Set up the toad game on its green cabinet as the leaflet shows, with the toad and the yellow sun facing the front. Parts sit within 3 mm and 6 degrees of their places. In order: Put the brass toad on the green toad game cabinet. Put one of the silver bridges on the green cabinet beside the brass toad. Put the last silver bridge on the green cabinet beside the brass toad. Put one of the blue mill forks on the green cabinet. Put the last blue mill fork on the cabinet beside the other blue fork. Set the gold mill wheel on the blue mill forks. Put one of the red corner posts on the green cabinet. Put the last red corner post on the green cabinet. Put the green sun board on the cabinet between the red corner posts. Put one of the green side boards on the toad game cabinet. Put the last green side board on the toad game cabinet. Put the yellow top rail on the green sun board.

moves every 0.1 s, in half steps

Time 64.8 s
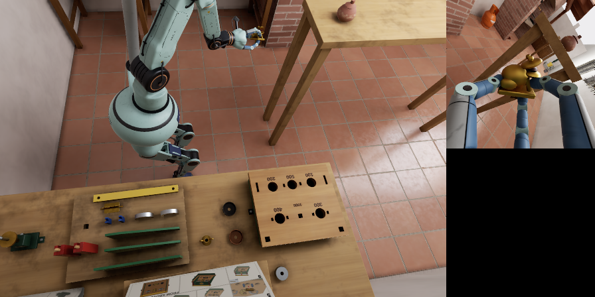C564 R557714511588528539547466418035t500461647i524512643m493508647e482619459

R502454501e502456505
R502460501e504458506
R500460500e504458506
R498460499e504456508
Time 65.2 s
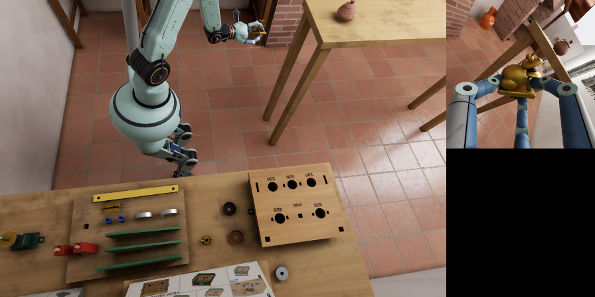C564 R557706511588527539547466418035t500461647i524512643m493508647e483610460

R500464500e509458512
R500472500e515462518
R498484499e515472518
Re509486512
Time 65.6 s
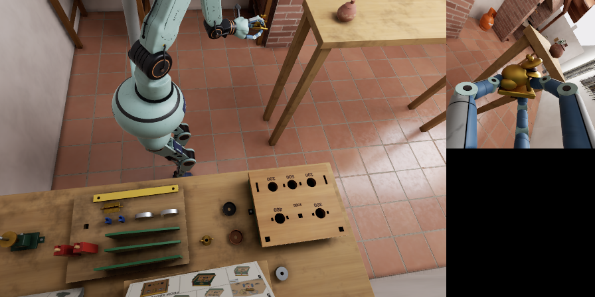C564 R557701511588527539547466418035t500461647i524512643m493508647e485602464

R496502499499500502500
hold
hold
hold
